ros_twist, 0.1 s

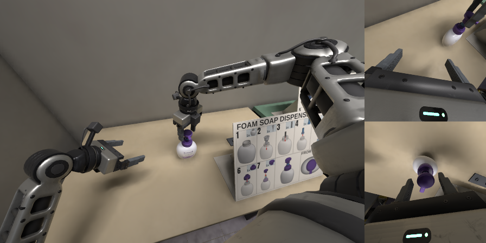R 425 -201 156, 1 0 -100, 38 -93 0, 64. L 439 28 151, 41 -65 -64, -85 -52 -1, 110. Base. Head -25 41. Camera 116 -35 525, 68 -32 -66, -42 -91 0

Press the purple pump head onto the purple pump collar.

right_twist: {linear: {x: -0.002, y: -0.002, z: 0.092}, angular: {x: 0.00, y: 0.00, z: 0.00}}
right_gripper: {position: 0.064}
left_twist: {linear: {x: 0.000, y: 0.000, z: 0.000}, angular: {x: 0.00, y: 0.00, z: 0.00}}
left_gripper: {position: 0.110}
cmd_vel: {linear: {x: 0.000, y: 0.000}, angular: {z: 0.00}}
head: {pan: 0.00, tilt: 0.00}
